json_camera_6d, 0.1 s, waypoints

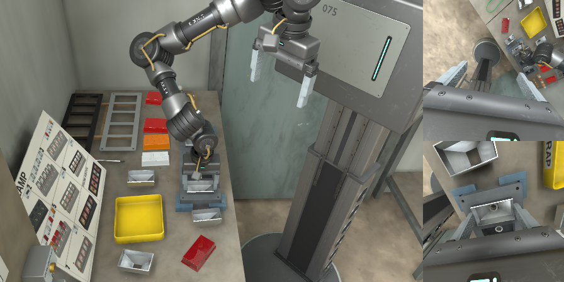R -36 141 1218, -6 74 67, -100 0 -9, 83. L 136 -109 780, -6 75 66, -70 -50 51, 110. Base. Camera 967, 6 -75 -66
{"right": {"position": [-0.036, 0.141, 1.218], "rotation": [0.069, 0.668, -0.741, -0.996, 0.002, -0.091], "gripper": 0.083}, "left": {"position": [0.136, -0.109, 0.780], "rotation": [-0.710, 0.434, -0.554, -0.702, -0.501, 0.507], "gripper": 0.110}, "base": [0.000, 0.000, 0.000]}

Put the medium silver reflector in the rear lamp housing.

{"right": {"position": [-0.036, 0.141, 1.218], "rotation": [0.060, 0.664, -0.745, -0.996, -0.005, -0.084], "gripper": 0.077}, "left": {"position": [0.135, -0.109, 0.781], "rotation": [-0.710, 0.434, -0.554, -0.702, -0.501, 0.507], "gripper": 0.110}, "base": [0.000, 0.000, 0.001]}
